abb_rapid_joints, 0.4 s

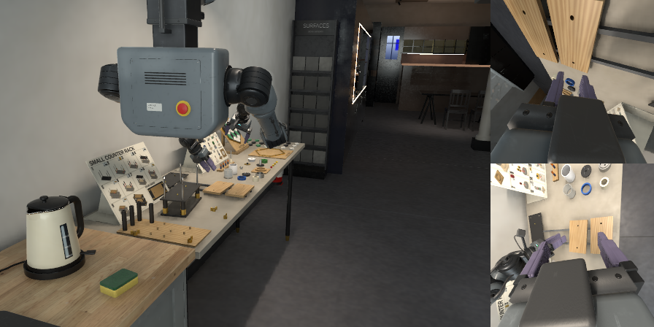R joints 49 7 -26 72 -68 -57 99, 675 -27 298, 50 32 -80, 4 -94 -35, 94. L joints 68 19 -97 45 -32 11 -78, 699 117 112, 37 -47 -80, 34 87 -35, 33. Torso joints 639. Base. Camera -1212 -510 690, 94 22 -26, 23 -97 2
T_ROB_R: MoveAbsJ [48.6,6.5,-26.2,72.4,-67.6,-57.2,99.4], vmax, fine, tool0;
T_ROB_R: g_MoveTo 94.0;
T_ROB_L: MoveAbsJ [67.8,19.3,-97.0,44.6,-31.7,11.1,-77.9], vmax, fine, tool0;
T_ROB_L: g_MoveTo 33.0;
Set_torso [639.4];
Set_base [0.0,0.0,0.0];

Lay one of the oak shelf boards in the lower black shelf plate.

T_ROB_R: MoveAbsJ [49.5,6.0,-25.2,72.5,-69.9,-58.0,100.9], vmax, fine, tool0;
T_ROB_L: MoveAbsJ [68.7,20.5,-96.7,47.0,-32.5,10.2,-77.2], vmax, fine, tool0;
Set_torso [595.6];
Set_base [0.0,-0.1,0.0];
